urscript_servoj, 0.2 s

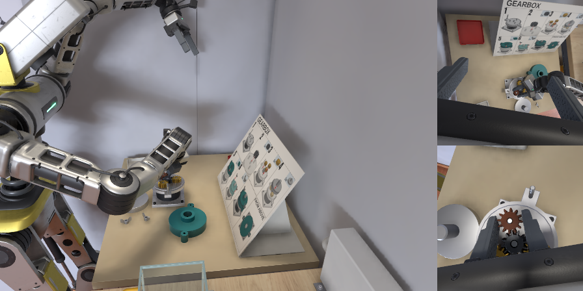R joints 67 15 -77 81 -85 76 -59, 410 67 80, -27 46 -84, 86 51 0, 32. L joints 154 -16 135 77 63 84 -52, 519 241 475, 45 -36 -81, -32 -92 24, 110. Torso joints 452. Base. Camera 455 -898 655, 13 89 -43, 99 -14 3
servoj([1.1765, 0.2558, -1.3416, 1.4203, -1.4853, 1.3273, -1.0378]) # right
rq_move(180) # right
servoj([2.6894, -0.2797, 2.3646, 1.3452, 1.1055, 1.4731, -0.9106]) # left
rq_move(0) # left
set_torso([0.452])
set_base([0.000, 0.000, 0.0000])

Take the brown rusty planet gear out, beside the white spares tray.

servoj([1.2008, 0.2594, -1.3285, 1.4388, -1.4701, 1.3474, -1.0149]) # right
rq_move(255) # right
servoj([2.6902, -0.2801, 2.3645, 1.3463, 1.1055, 1.4732, -0.9111]) # left
